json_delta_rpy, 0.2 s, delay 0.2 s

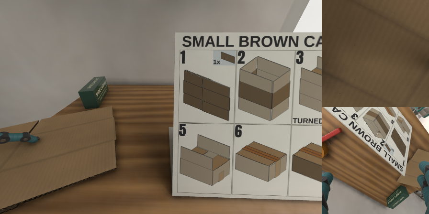R 421 -171 372, 15 12 -98, -66 75 -1, 126, tips 0 -75 146, 12 74 147, -12 74 147. L 356 408 6, 13 12 -98, 69 -72 0, 126, tips 0 102 125, 12 -103 129, -12 -102 129. Base. Head -3 32. Camera 197 -5 257, 85 -4 -53, -5 -100 0

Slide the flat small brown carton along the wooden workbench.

{"left": {"position": {"x": 0.3, "y": 0.3, "z": 2.9}}}
